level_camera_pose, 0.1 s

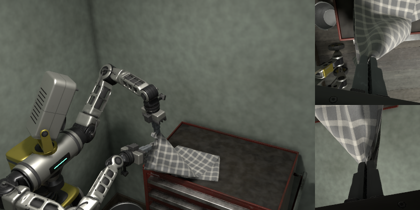R -88 967 1253, 64 20 74, -76 10 64, 2. L -46 913 1309, 10 99 9, 68 0 -74, 2. Camera 2138, -2 51 86, 100 5 0
R478742563564520574424510564002 L488728577510599509568500426002

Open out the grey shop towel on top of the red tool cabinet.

R478740563564520574424510564000 L488726577510599509568500426000
